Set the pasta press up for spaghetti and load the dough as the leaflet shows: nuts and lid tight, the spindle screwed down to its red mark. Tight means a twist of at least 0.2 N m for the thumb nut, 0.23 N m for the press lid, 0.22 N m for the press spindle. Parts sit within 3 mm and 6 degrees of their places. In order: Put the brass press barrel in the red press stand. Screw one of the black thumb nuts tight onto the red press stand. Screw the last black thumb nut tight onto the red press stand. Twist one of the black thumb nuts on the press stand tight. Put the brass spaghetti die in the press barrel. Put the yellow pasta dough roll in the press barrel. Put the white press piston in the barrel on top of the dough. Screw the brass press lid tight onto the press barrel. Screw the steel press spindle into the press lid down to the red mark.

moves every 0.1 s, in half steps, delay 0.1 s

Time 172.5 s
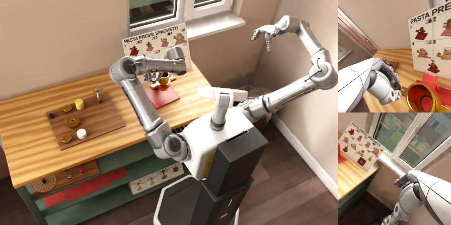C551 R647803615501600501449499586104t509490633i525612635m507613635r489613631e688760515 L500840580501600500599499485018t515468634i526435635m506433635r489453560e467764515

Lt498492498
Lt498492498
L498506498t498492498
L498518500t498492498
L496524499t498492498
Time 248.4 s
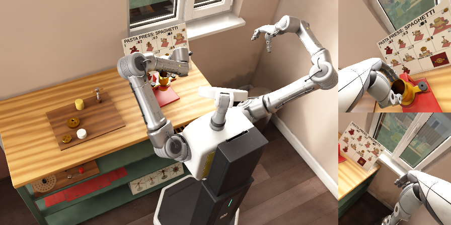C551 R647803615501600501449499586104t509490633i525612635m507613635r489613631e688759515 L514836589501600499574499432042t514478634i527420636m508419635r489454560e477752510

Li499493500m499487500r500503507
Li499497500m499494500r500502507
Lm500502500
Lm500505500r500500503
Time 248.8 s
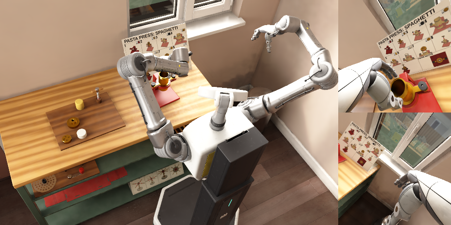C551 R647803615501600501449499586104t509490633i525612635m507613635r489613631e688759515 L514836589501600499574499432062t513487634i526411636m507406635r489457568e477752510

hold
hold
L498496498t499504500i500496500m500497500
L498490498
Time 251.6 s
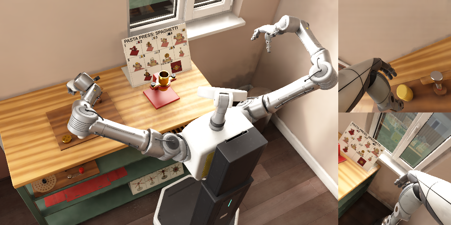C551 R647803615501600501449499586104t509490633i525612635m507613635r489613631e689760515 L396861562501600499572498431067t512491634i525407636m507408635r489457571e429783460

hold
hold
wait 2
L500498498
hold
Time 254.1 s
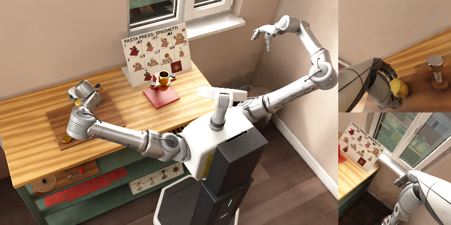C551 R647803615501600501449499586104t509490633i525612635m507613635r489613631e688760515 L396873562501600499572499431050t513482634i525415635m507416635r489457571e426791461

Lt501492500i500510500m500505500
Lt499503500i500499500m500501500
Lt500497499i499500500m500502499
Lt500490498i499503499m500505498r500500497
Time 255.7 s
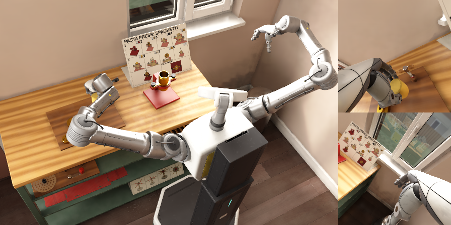C551 R647803615501600501450499586104t509490633i525612635m507613635r489613631e688760515 L425849554500600500567500426039t514477634i526422635m507422635r489455561e430781447

L614452485498512500500t501486497e516466504
L615454491498510498500t501486497e518462517
L613456499498510498500t501486497e518460527
L614456507498512498500t501486497e522456542
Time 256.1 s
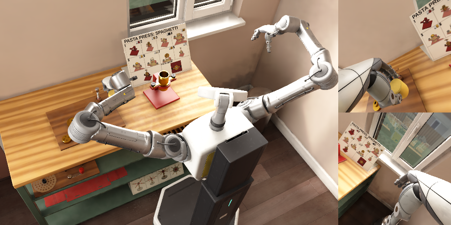C551 R647803615501600501450499586104t509490633i525612635m507613635r489613631e688760515 L449839552500600500561500421039t514477634i526422635m507422635r489453560e433775447

L615456515498512498500t501486497e528450555
L614458525500512500500t501486497e535446566
L612460533500512500500t501486497e542446573
L607460540498510498500t501486497e547446578
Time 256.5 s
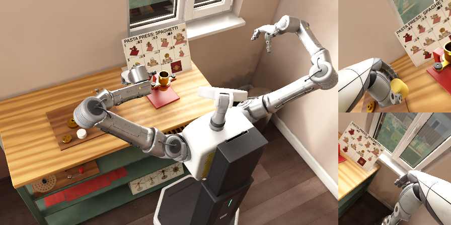C551 R647803615501600501450499586104t509490633i525612635m507613635r489613631e688760515 L473831556500600500554500416039t514477634i526422635m507422635r489453560e439765457

L604462550500510498500t501486498e552450583
L598466559500510498500t501487498e556456585
L591470566500510498500t501486497e560466586
L586472574500510500500t501486497e560474588
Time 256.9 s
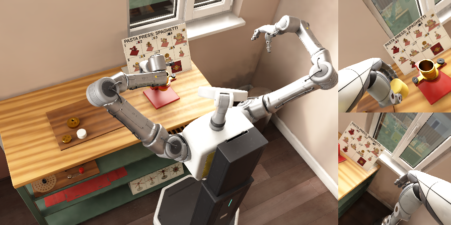C551 R647803615501600501450499586104t509490633i525612635m507613635r489613631e688760515 L495823568500600499548499412039t514477634i526422635m507422635r489453560e450754475

L579476579502508500500t501486497e562482588
L569486579502506498500t501486497e558492582
L554496571t501486497
L532508545t501486497
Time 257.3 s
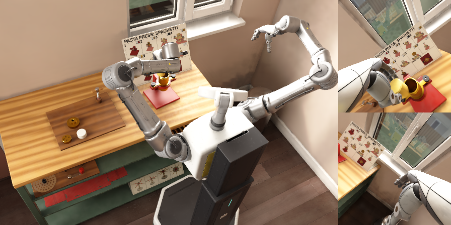C551 R647803615501600501450499586104t509490633i525612635m507613635r489613631e688760515 L511820585500600498543498410039t514477634i526422635m507422635r489453560e463750493

L513518518t501486497
L500516502t501486497
L498506498t501486497
hold
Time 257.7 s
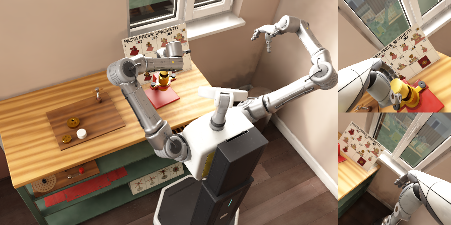C551 R647803615501600501449499586104t509490633i525612635m507613635r489613631e688760515 L514823590501600499543499410039t514477634i526422635m507422635r489453560e467751500

hold
hold
hold
hold
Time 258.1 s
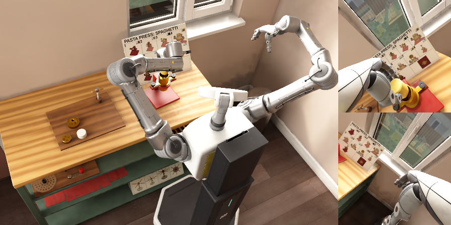C551 R647803615501600501450499586104t509490633i525612635m507613635r489613631e688760515 L514823590501600499543499410039t514477634i526422635m507422635r489453560e467751500

hold
L499498496
L497498495
hold
hold
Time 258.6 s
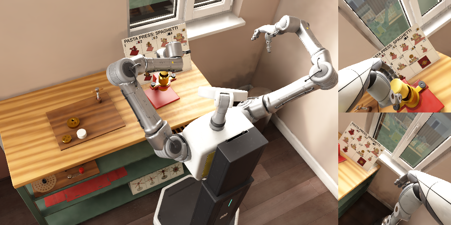C551 R647803615501600501449499586104t509490633i525612635m507613635r489613631e688760515 L514823589501600499543499410039t514477634i526422635m507422635r489453560e467751500

hold
L499502496
L499508496
L499510496
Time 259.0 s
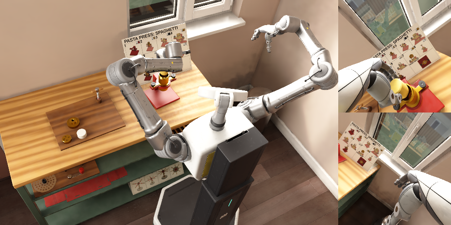C551 R647803615501600501449499586104t509490633i525612635m507613635r489613631e688760515 L514824589501600499543499410039t514477634i526422635m507422635r489453560e467752500

L498510498
L498512498
L499516496
L499522496
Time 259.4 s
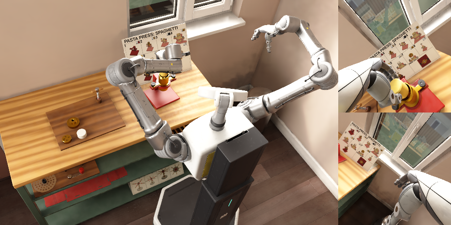C551 R647803615501600501449499586104t509490633i525612635m507613635r489613631e688760515 L514827589501600499543499410039t514477634i526422635m507422635r489453560e466753501

L501526496
L500528498
L500526498e500508512
L498518498
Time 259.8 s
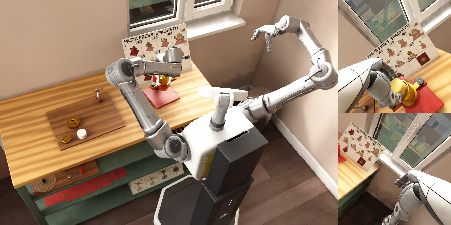C551 R647803615501600501449499586104t509490633i525612635m507613635r489613631e688760515 L514833589501600499543499410039t514477634i526422635m507422635r489453560e465755503

L499508496
L499504496
hold
hold
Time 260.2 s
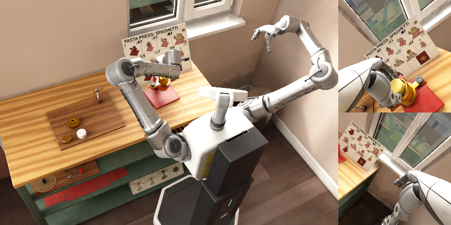C551 R647803615501600501449499586104t509490633i525612635m507613635r489613631e688760515 L514835589501600499543499410039t514477634i526422635m507422635r489453560e465756504

hold
L501498496t501493499i499503500m500504500
Lt500501500i500501500m500501500
Li500499500m500499500
hold
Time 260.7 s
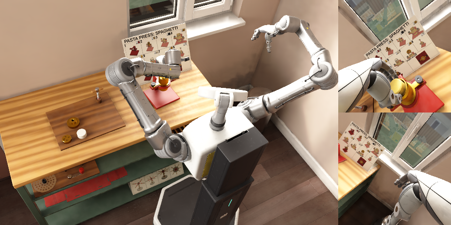C551 R647803615501600501449499586104t509490633i525612635m507613635r489613631e688760515 L514835589501600499543499410041t514478634i526421636m507421636r489453560e465756505

Lt500500499i500499500m500499500
Lt500502500i500498500m500498500r500501502
Lt499506500i500494500m500494500r500502505
Lt499507501i500492500m500493500r500503507
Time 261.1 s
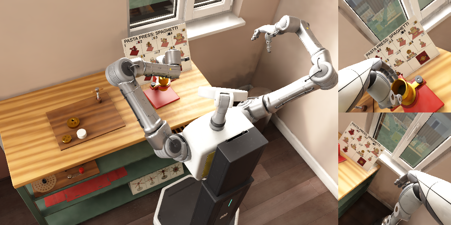C551 R647803615501600501449499586104t509490633i525612635m507613635r489613631e688760515 L514835589501600499543499410044t514479634i526419635m507419636r489454562e465756505

Lr500502507
Lm500497500r500501505
Lt500501500r500500503
Lr500500502
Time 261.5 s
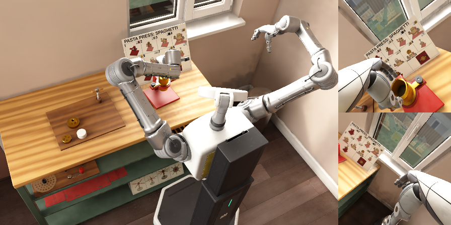C551 R647803615501600501449499586104t509490633i525612635m507613635r489613631e688760515 L514835589501600499543499410057t513486634i526412635m507412636r489457571e465756505

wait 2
L498496498t499503500i500497500m500497500
L498492498t499506500i500494500m500494500
L493482493
L480478483
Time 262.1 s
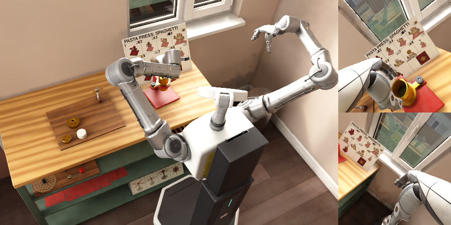C551 R647803615501600501449499586104t509490633i525612635m507613635r489613631e688760515 L513833589501600499543499410067t512490634i526407635m507407636r489457571e465755503

L457486465500498500500
L433500449500494500500e455502447
L412514438500486500500e449508438
L403522433500478500500e445516433
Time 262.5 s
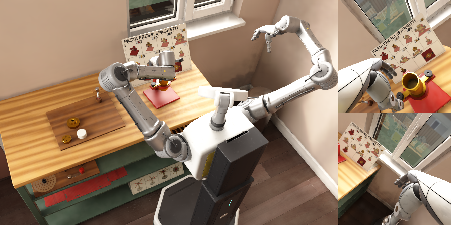C551 R647803615501600501449499586104t509490633i525612635m507613635r489613631e688760515 L503833582501600499546499411069t512491634i526406635m507406636r489457571e459755496

L401528430500474500500e448522431
L401528430498474500500e452524432
L402530429498472502500e454526432
L404532429498470502500e457530435
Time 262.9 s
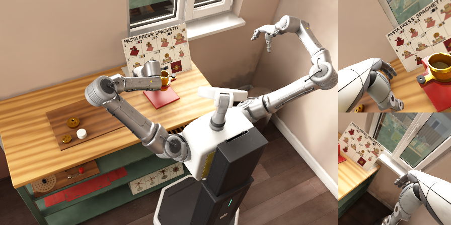C551 R647803615501600501449499586104t509490633i525612635m507613635r489613631e688760515 L482838567501600500561499421069t512491634i526406635m507406636r489457571e447759480

L402534429500468502500e460534431
L401534430500468502500e464534430
L401534430498468500500e468536430
L399534430498468500500e470540429
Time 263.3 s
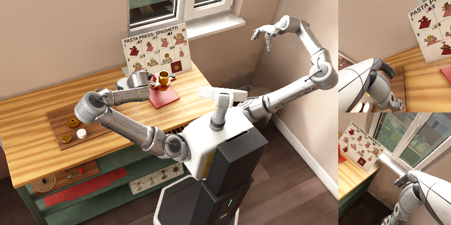C551 R647803615501600501449499586104t509490633i525612635m507613635r489613631e689760515 L461846553501600500578499437069t512491634i526406635m507406636r489457571e438767465

L399534430500468502500e474542429
L401536432500468502500e480542432
L401538432500470502500e486542435
L401538432498472502500e487544435
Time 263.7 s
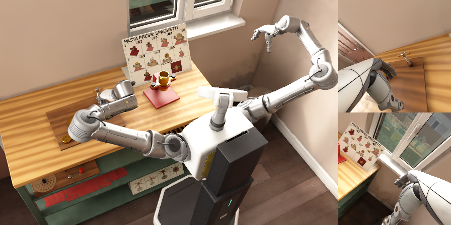C551 R647803615501600501449499586104t509490633i525612635m507613635r489613631e689760515 L440853538502600500590499457069t512492634i526406635m507406636r489457571e433775449

L403536433498472502500e486554435
L403536433500474502500e493548438
L405538433500478502500
L413534436500482502500
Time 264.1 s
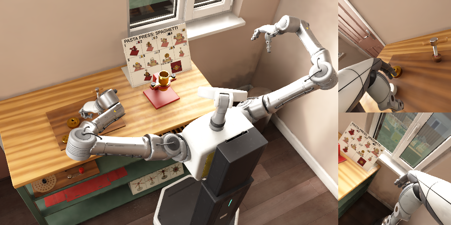C551 R647803615501600501449499586104t509490633i525612635m507613635r489613631e688760515 L419862524502600500597498475069t512492634i526406635m507406636r489457571e430786434

L431526447
L451518462500496502500
L473508480
hold
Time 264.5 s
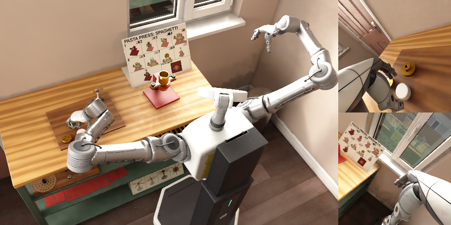C551 R647803615501600501449499586104t509490633i525612635m507613635r489613631e688760515 L406867514501600499598499481069t512492634i526406635m507406636r489457571e431791424

L500500498502500500500
hold
hold
hold
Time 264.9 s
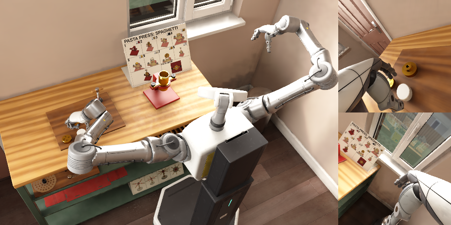C551 R647803615501600501449499586104t509490633i525612635m507613635r489613631e688760515 L405867514501600500598499481069t512492634i526406635m507406636r489457571e432792423

hold
hold
L502498502
L504498503
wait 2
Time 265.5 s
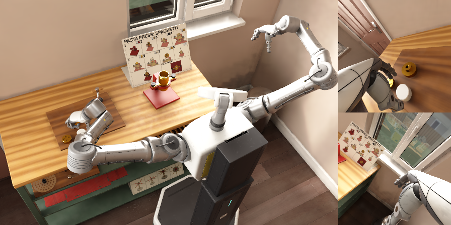C551 R647803615501600501449499586104t509490633i525612635m507613635r489613631e688760515 L405867514501600500598499481069t512492634i526406635m507406636r489457571e431792423

hold
L501524496
L501550496
L500554498
L502544498
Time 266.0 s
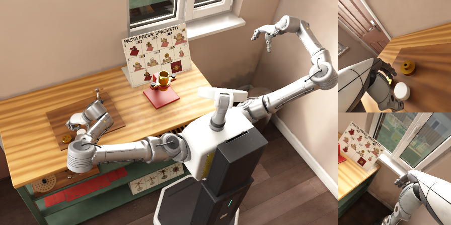C551 R647803615501600501450499586104t509490633i525612635m507613635r489613631e688760515 L405873514501600500598499481069t512492634i526406635m507406636r489457571e431792425

L502524498e493514507
L502508498e496512501
hold
hold
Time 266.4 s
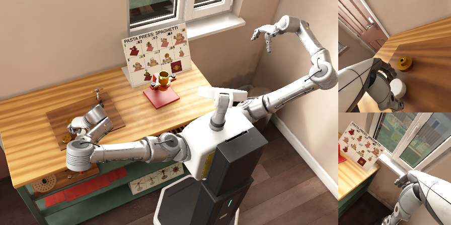C551 R647803615501600501449499586104t509490633i525612635m507613635r489613631e688760515 L406879514501600500598499481069t512492634i526406635m507406636r489457571e429795427

hold
Lt500498500i500503500m500504500
Lt501495500i500507500m500507500
Lt501492500i500510500m500510500
Lt502490500i500511500m500510500
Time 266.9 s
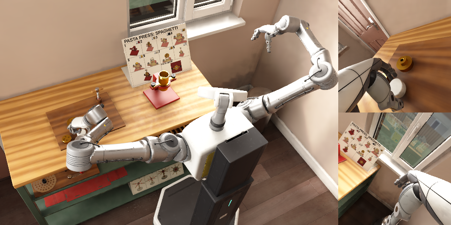C551 R647803615501600501449499586104t509490633i525612635m507613635r489613631e688760515 L406879514501600500598499481061t512488634i526411635m507412636r489457571e429795426

Lt502490500i500511500m500511500
Lt502490500i500505500m500506500
Lt500501500m500501500
Lt501489498i499506499m500506498r500500499
Lt502476494i498512497m500513495r500500497
Lt503465490i498517496m499517494
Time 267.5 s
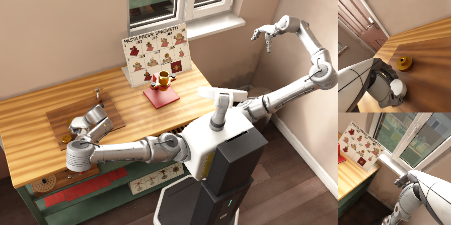C551 R647803615501600501449499586104t509490633i525612635m507613635r489613631e688760515 L406879514501600500598499481043t514480634i526422636m507421636r489457571e429795426

Lt503467490r500500497
L500494498t503465489i498518495m499519494r500500497
L506482501t503466490r500500497
L513466508t503466490r500499497
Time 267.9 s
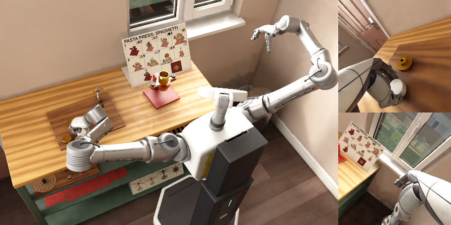C551 R647803615501600501449499586104t509490633i525612635m507613635r489613631e688760515 L406878514501600500598499481041t514478634i526422635m506421635r489457566e429795426

L533452521500504500500t503466490r500499497
L557446537500514500500t503465489m500518494r500499497
L577442550498522500500t503465489r500499497
L586442558498528500500t503465489
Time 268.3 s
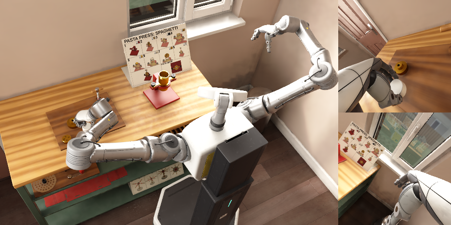C551 R647803615501600501450499586104t509490633i525612635m507613635r489613631e688760515 L417867522501600500596499473041t514479634i526423635m506421635r489455562e429792429

L590446560500532500500t503466489r500499498
L590448562500534500500t503466489r500498499e500468553
L592450562500536500500t503466490e502464557
L593450565500538498500t503466490e503464559
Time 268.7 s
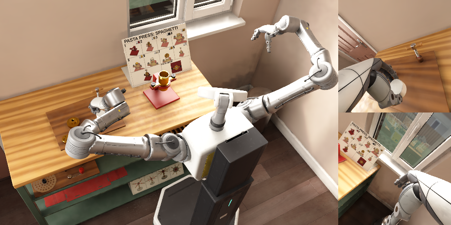C551 R647803615501600501450499586104t509490633i525612635m507613635r489613631e688760515 L436856535500600499587500450041t514479634i526423635m506422635r489453560e429786440

L594452563500538498500t503466490e505466559
L592452560500538498500t503465490e511464562
L594452561500540498500t502465490e513464563
L594454563500540498500t502466490e516464567
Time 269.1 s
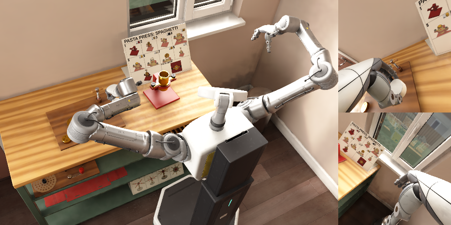C551 R647803615501600501449499586104t509490633i525612635m507613635r489613631e688760515 L456846549500600499569499428041t514479634i526423635m506422635r489453560e431778453

L593456565502540498500t502466489e520466568
L591458564502540498500t502465489e524468568
L592458562502540498500t502465489e526470569
L592458560502538498500t502465490e530470569
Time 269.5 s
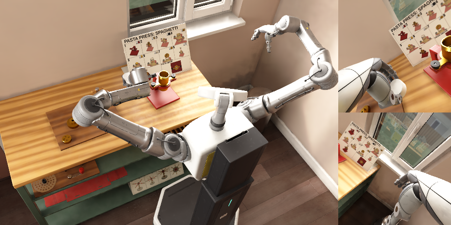C551 R647803615501600501450499586104t509490633i525612635m507613635r489613631e688760515 L473839562500600499548499412041t514479634i526423635m506422635r489453560e435772464

L594458563502536498500t502466490
L593458567500536498500t502466490
L593462567500534498500t502465489
L593466567502530498500t502465489e545480576
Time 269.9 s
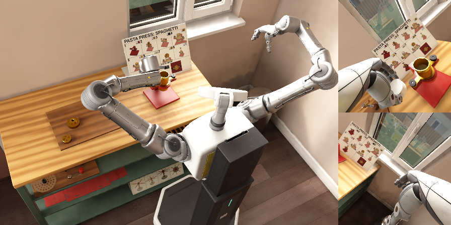C551 R647803615501600501450499586104t509490633i525612635m507613635r489613631e688759515 L494830576500600498523498403041t514479634i526423635m506422635r489453560e442766480

L590472562502526498500t502465489e549484574
L581480553502518498500t502466489e546490568
L559494539502510498500t502466490e534498554
L531510521t502466490
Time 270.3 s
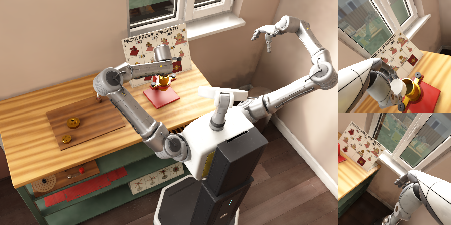C551 R647803615501600501450499586104t509490633i525612635m507613635r489613631e688760515 L512826588500600498507498400040t514479634i526423635m506422635r489453560e452762495

L509516505t502466490
L500510498t502466490
L498502498t502466490
Lt502466490
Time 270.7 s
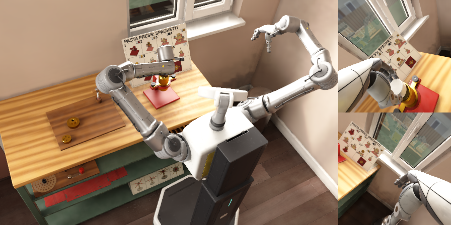C551 R647803615501600501449499586104t509490633i525612635m507613635r489613631e688760515 L515828590500600499506499400040t514479634i526423635m506422635r489453560e454763500

Lt502466490
Lt502466490
L498498498t502466490
Lt502466490
Lt502466490
L497498495t502466490
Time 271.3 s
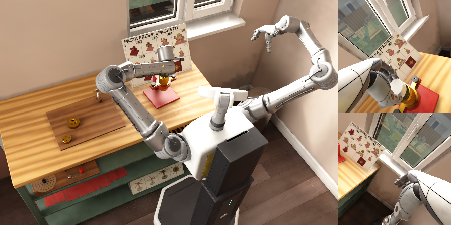C551 R647803615501600501449499586104t509490633i525612635m507613635r489613631e688760515 L515829590500600499506499400040t514479634i526423635m506422635r489453560e454763500

Lt502466490
Lt502466490
Lt502466490
Lt501466490
Lt501466490
L499504496t501466490
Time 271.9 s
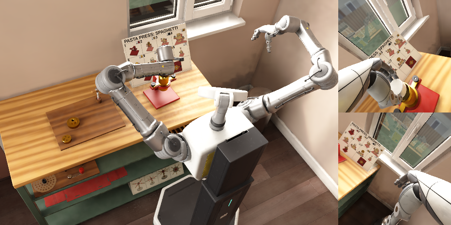C551 R647803615501600501449499586104t509490633i525612635m507613635r489613631e688760515 L514829590500600499506499400040t514479634i526423635m506422635r489453560e454763500

L499510496t501466490
L498512498t501466490
L500512498500498500500t501466490
L500512498500480500500t501466490m500518494
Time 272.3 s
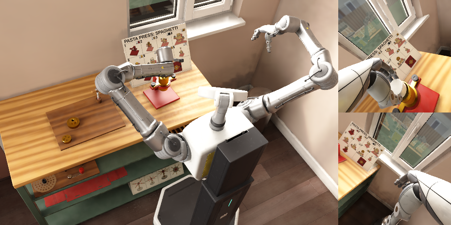C551 R647803615501600501449499586104t509490633i525612635m507613635r489613631e688760515 L514831590500600499507499400040t514479634i526423635m506422635r489453560e454764501

L499510496500460500500t501466490i497518496
L499508496502450502500t501466490
L500506498502448502500t501466490e546476529
L498508498500448500500t501466489
